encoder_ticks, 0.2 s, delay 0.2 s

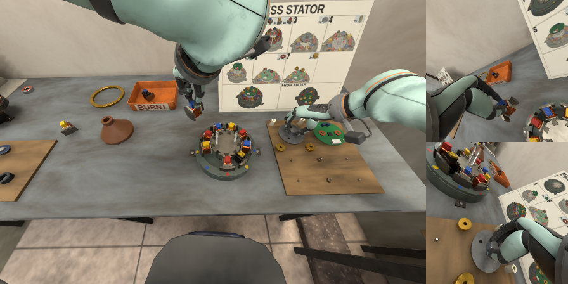R joints 63 86 -43 122 107 -62 20, 496 -222 876, 0 0 -100, 65 76 0, 12, tips 13 27 104, 20 51 105, 5 52 105. L joints 148 46 -102 114 139 -114 172, 463 66 1008, 1 0 -100, -70 -72 -1, 1, tips 13 -30 104, 13 -50 105, 6 -37 53. Torso joints 137. Base. Head 3 41. Camera 216 4 1230, 54 4 -84, 6 -100 -2
2763,3030,1562,3438,3262,1342,2278,12,13,27,104,20,51,105,5,52,105,3732,2567,883,3341,3630,749,4002,1,13,-30,104,13,-50,105,6,-37,53,137,0,0,2048,2086,2518

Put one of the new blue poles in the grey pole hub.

2766,3028,1561,3436,3261,1339,2280,0,14,42,99,18,42,102,5,46,103,3948,2371,726,3372,3753,1004,4015,0,14,-42,100,15,-37,100,6,-37,53,137,0,0,2048,2086,2519
